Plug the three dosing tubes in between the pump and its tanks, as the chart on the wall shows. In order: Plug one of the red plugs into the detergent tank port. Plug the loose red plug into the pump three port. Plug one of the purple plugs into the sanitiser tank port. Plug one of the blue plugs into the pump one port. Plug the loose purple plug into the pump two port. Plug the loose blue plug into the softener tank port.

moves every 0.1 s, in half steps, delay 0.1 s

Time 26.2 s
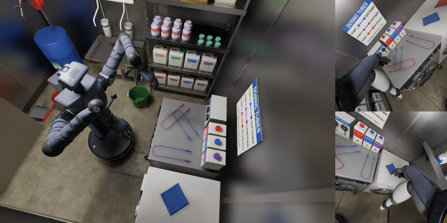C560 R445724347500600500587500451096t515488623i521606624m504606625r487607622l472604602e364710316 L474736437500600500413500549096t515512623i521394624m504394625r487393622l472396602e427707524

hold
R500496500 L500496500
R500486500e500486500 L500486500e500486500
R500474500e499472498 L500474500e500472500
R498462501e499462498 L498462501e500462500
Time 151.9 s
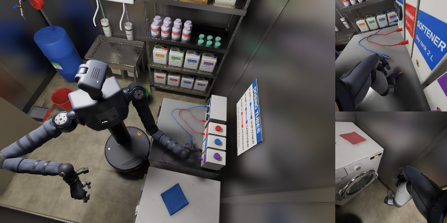C560 R393783270525597504516500401017t517524606i517569607m506544574r490540566l478539559e297725303 L563824354541591501504500400016t517475606i517431608m506457574r490460566l479460559e481792376

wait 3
L500500502
hold
L500500502
hold
hold
L500502500
L500510500
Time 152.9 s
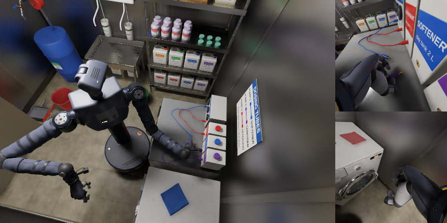C560 R393783270525597504516500401017t517524606i517569607m506544574r490540566l478539559e297725303 L563824354541591501504500400016t517475606i517431608m506457574r490460566l479460559e481792376

L502520502502500502500
L502524502
L502524502
L500520502
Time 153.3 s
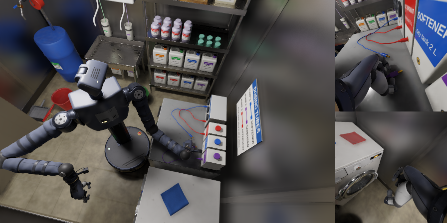C560 R393783270525597504516500401017t517524606i517569607m506544574r490540566l478539559e297725303 L563828354540592502504501400016t517475606i517431608m506457574r490460566l479460559e482792376

L498512502
hold
hold
Lt500500501
hold
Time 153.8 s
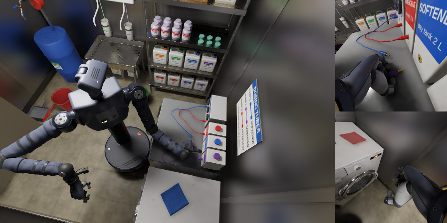C560 R393783270525597504516500401017t517524606i517569607m506544574r490540566l478539559e297725303 L563830355540592502504500400016t517475606i517431608m506457574r490460566l479460559e481792377

Lt500497500i500504500
Lt500496500i500505500
Lt500496500i501505500
L502502502t500497500i501505500
Li501505500
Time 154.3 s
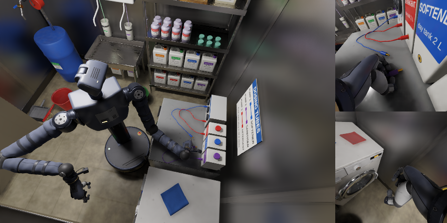C560 R392783270525597504516500401017t517524606i517569607m506544574r490540566l478539559e297725303 L563830355540592502504500400010t518471606i518435608m506457574r490460566l479460559e481792377

Lt500498500i500505500
L500502500t500497500i500505500
Li500505500
Lt500496500i501505500
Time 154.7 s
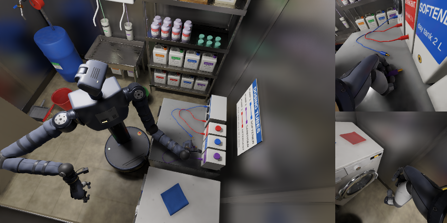C560 R392783270525597504516500401017t517524606i517569607m506544574r490540566l478539559e297725303 L563830355540592502504500400006t518469606i518440608m506457574r490460566l479460559e481792377

Lt500497498i501504497m500499500r500500499
L498504500t501487493i503512492m500500498r500500497l500500498
Lt502479487i504519485m500500497
Lt502480489i502519487m500500497r500500497l501500497
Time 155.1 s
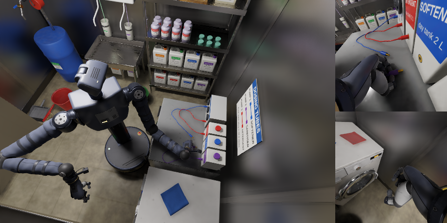C560 R393783270525597504516500401017t517524606i517569607m506544574r490540566l478539559e297725303 L563831355540592502504501400002t518466605i522442607m506457573r490460564l478460558e481793377

Lt502479487i500520485m500500497r500500497
Lt503479488m500500497r500500497l501499498
Lt503480488m500500497r500500497l500499498
L498496500t503481489i504519487m500500497r500500497l500500498
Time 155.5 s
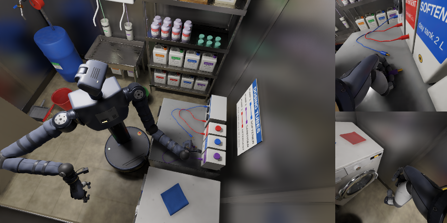C560 R392783270525597504516500401017t517524606i517569607m506544574r490540566l478539559e297725303 L563831355540592502504500400001t518465605i519442607m506457569r490460561l479460555e481793377

L494484504t503480488i504521486m500500497l500500498
L489468511498502500500t503482490i504519488m500500497r500499497l500499498
L483452527496502500500t502487492i503515491m500500497l500499498
L485444547494504500500t501491495i502511494m500500497r500499497l500499498e486522537
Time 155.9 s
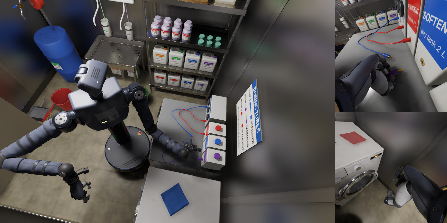C560 R393783270525597504516500401017t517524606i517569607m506544574r490540566l478539559e297725303 L561826357540592500503499400001t518465605i518442607m506457565r490459558l479459553e480794378

L488446569492508500500r499499498l500499498e487526555
L495454586490512501500t501488494i503513492m500499498e487528563
L501464598488512503500t502486492i504516490m500498499r499498500e490524567
L506472602486512503500t502484491i504517489r500498500e494518568
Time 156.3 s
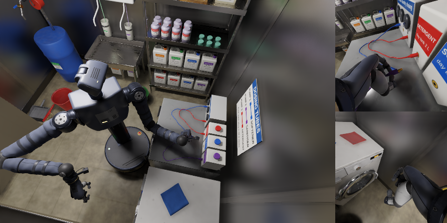C560 R393783270525597504516500401017t517524606i517569607m506544574r490540566l478539559e297725303 L559815373539592491496492400001t518466605i518442608m506456562r490458555l478458551e476799389

L510478602486512503500t501489494i503513492e496514566
L512482604488512503500t500493496i502509494r500499499e500512564
L516488603490510503500e503508562
L520496601492510502500
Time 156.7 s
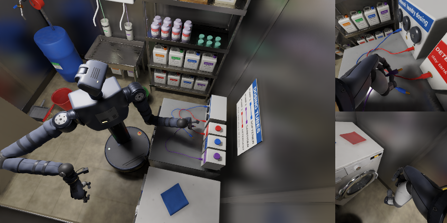C560 R393783270525597504516500401017t517524606i517569607m506544574r490540566l478539559e297725303 L561810395536591478487482403002t519466605i518442607m506455562r490457555l478458550e475803404

L521506599492508504500
L525514599492506504500
L531520594494504502500t500492496i502510495r500500501
L537524584494502502500t501490495i503513493e516492543
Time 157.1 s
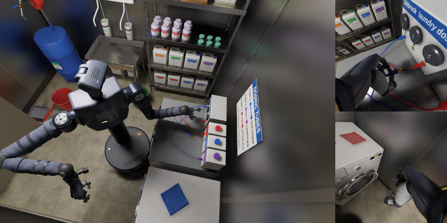C560 R393783270525597504516500401017t517524606i517569607m506544574r490540566l478539559e297725303 L566812417531590470482475405002t519466605i518442607m506455562r490457555l478458550e476803416

L542528566t501487493i503515491e522490535
L543530546t502485491i504517489e521492521
L531526522500500500500t502482489i504518487
L520516505t502480487i505520485
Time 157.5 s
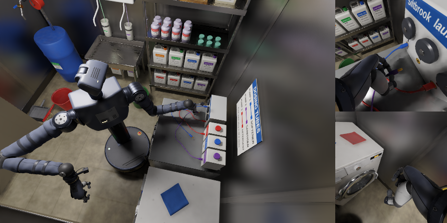C560 R393783270525597504516500401017t517524606i517569607m506544574r490540566l478539559e297725303 L575818429530590468481472406002t519466605i518442607m506455562r490457556l478458550e480801423

L510506501
L502502500t501484491i504517489r500500499
Lt501489494i503513492m500499499r500499498l500500499
Lt500493496i502510494
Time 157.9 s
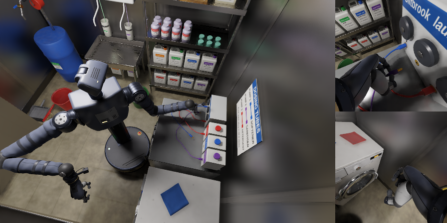C560 R393783270525597504516500401017t517524606i517569607m506544574r490540566l478539559e297725303 L576820430530590468481472406002t519465605i518442607m506455562r490457556l478458550e482801423

hold
L504498500m500501501r500500501l500500501
L514498499500502500500
L528498496
L538500496498504500500
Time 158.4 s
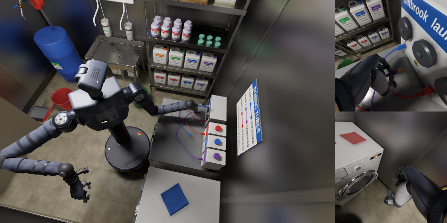C560 R393783270525597504516500401017t517524606i517569607m506544574r490540566l478539559e297725303 L578819430530590468481473406002t519466606i518442607m506455562r490456555l478458550e483800423

L540502496
L536500494
L530498494
L522498495
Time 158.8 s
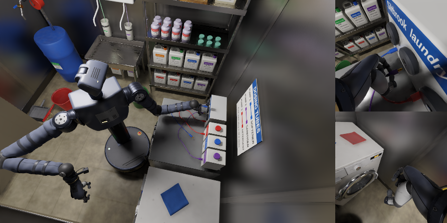C560 R393783270525597504516500401017t517524606i517569607m506544574r490540566l478539559e297725303 L586820428529589466479472406002t519466606i518442607m506455562r490456556l478458551e490798422

L514498497
L512500497
L510500497
Lt500492496r500501500l501500500
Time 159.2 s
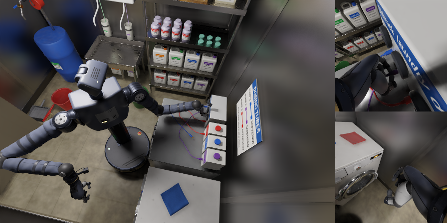C560 R393783270525597504516500401017t517524606i517569607m506544574r490540566l478539559e297725303 L590819428529589466479472406002t518466606i518442607m506455562r490456556l478458551e494796421

Lt501489494i503513492
Lt501486492i503515490
Lt502484490i504517488
L504500500t503481488i505520486
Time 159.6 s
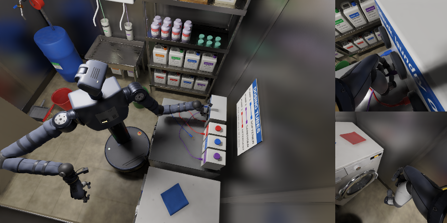C560 R392783270525597504516500401017t517524606i517569607m506544574r490540566l478539559e297725303 L590819427530589466479472406002t518466605i518442607m506455562r490457556l478458551e494796421

L510500497500500496500t503480487i505521484
L516500497500500494500
L518502497500498492500
L520500497497498490500
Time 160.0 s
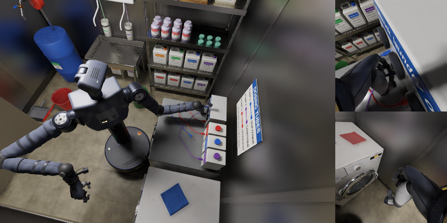C560 R392783270525597504516500401017t517524606i517569607m506544574r490540566l478539559e297725303 L592820427531589466479472406002t518465605i518442607m506455562r490457556l478458551e494796421

L522500495497498490500
L526500495498498492500
L524500495
L520498495
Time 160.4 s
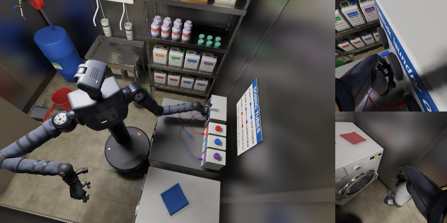C560 R392783270525597504516500401017t517524606i517569607m506544574r490540566l478539559e297725303 L594820427537586466479472406002t516465605i518442607m506455562r490457556l478458551e493796420

L520498495
hold
hold
L512500497
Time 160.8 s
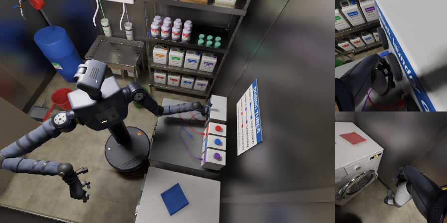C560 R392783270525597504516500401017t517524606i517569607m506544574r490540566l478539559e297725303 L594819427538586466479472406002t515465605i518442608m506455562r490457556l478458551e494796420

L504500500
L498500500
L494500502
hold
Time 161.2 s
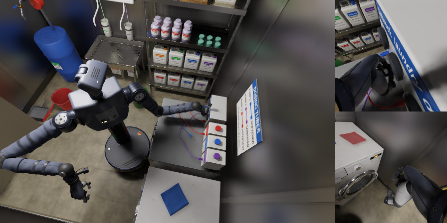C560 R393783270525597504516500401017t517524606i517569607m506544574r490540566l478539559e297725303 L593820427538586466479472406002t517465605i518442608m506455562r490457556l478458551e492797420

L496498500t503482488i505520486
Lt502484490i504518488
Lt502483489i504518487
Lt501486492i503515490
Lt500495497i501506497
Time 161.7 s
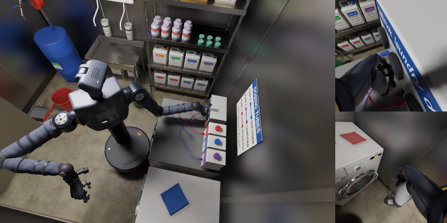C560 R393783270525597504516500401017t517524606i517569607m506544574r490540566l478539559e297725303 L593819427538586465479472406002t517465605i519442608m506455562r490457556l478458551e492797420

Lt500501500i499500500
Lt500502500i499498500
Lt500504500i499497500
Lt500504500i500496500
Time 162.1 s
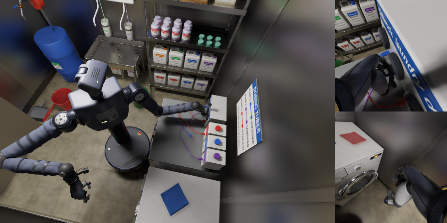C560 R393783270525597504516500401017t517524606i517569607m506544574r490540566l478539559e297725303 L593819427538586466479472406005t517467606i518440608m506455562r490457556l478458551e492797420

Lt499510501i499491499m500501505r500502504l500502503
Lt500506501m500502507r500501504
Lm500501508r500502507l501502506
Li500499500m500500506l501501503
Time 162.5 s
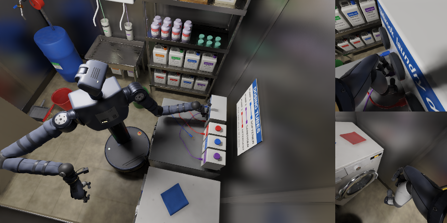C560 R393783270525597504516500401017t517524606i517569607m506544574r490540566l478539559e297725303 L593819427538586465479472406016t517475607i517431607m506457568r490458559l478460553e492797420

L498498500m500500505r500500504
L490484501r500500502l500500502e497500510
L480464499502502500500r500500502
L463446486504508500500
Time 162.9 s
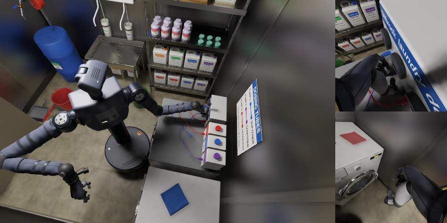C560 R393783270525597504516500401017t517524606i517569607m506544574r490540566l478539559e297725303 L591817427538586466478472406016t517475607i517431607m506457574r490459564l479461557e492797421

L448438471506512500500r500500502l500500502
L441440449508518500500
L438450429512526499500
L435468415514532497500e464514502
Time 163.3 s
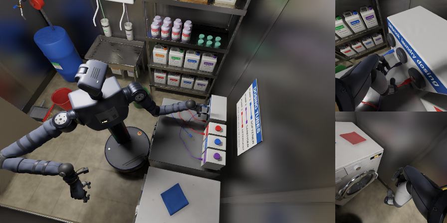C560 R393783270525597504516500401017t517524606i517569607m506544574r490540566l478539559e297725303 L582805420536587466470476408016t517475607i517431608m506457574r490459566l478461559e487799421

L435486407512534497500e458514504
L439504403512536495500e456514500
L447522403512538495500e456512506
L457544410510534495500e464504532
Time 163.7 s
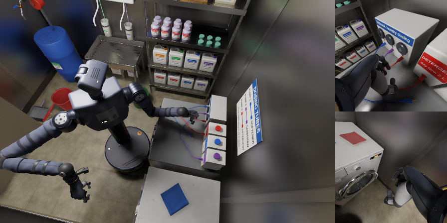C560 R393783270525597504516500401017t517524606i517569607m506544574r490540566l478539559e297725303 L566802398529590467444488418016t517475607i517431608m506457574r490459566l478461559e479802421

L466562422510526493500e468500538
L475572443510520493500e478498543
L486572463508516494500e486496539
L495558480504512496500e489496527
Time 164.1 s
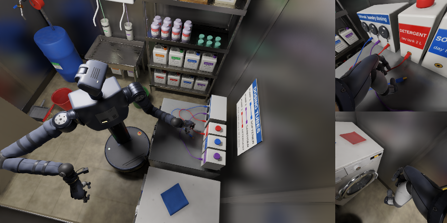C560 R393783270525597504516500401017t517524606i517569607m506544574r490540566l478539559e297725303 L559816383528591470430498429016t517475607i517431608m506457574r490459566l478461559e472802428

L502542492502508498500
L502522498
hold
hold
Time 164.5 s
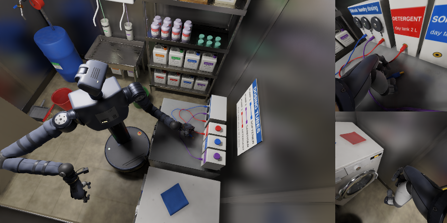C560 R393783270525597504516500401017t517524606i517569607m506544574r490540566l478539559e297725303 L559823381528591470426500432016t517475607i517431608m506457574r490459566l478461559e470802432

hold
L502502500
L502506498
L504508496
L506510496500502500500
L506510496
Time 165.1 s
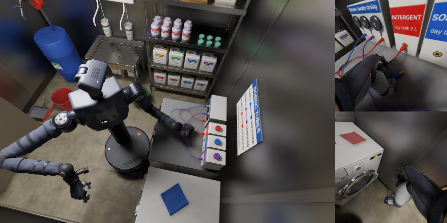C560 R393783270525597504516500401017t517524606i517569607m506544574r490540566l478539559e297725303 L559824381528591470426500432016t517475607i517431608m506457574r490459566l478461559e470802432

L504510496
L504510494
L504510494
L502510498
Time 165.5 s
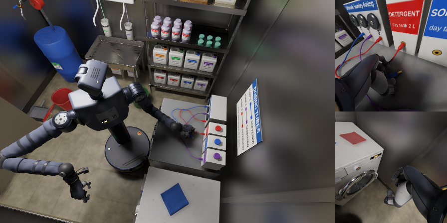C560 R393783270525597504516500401017t517524606i517569607m506544574r490540566l478539559e297725303 L561827380527591470426500433016t517475607i517431607m506457574r490459566l478461559e470802431

L500510500
L500512500
L500512500
L500510500
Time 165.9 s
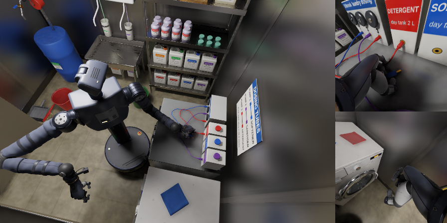C560 R393783270525597504516500401017t517524606i517569607m506544574r490540566l478539559e297725303 L561829379527591470426500433016t517475607i517431608m506457574r490459566l478461559e470802431

hold
Li499500501
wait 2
L502504502
L502508502
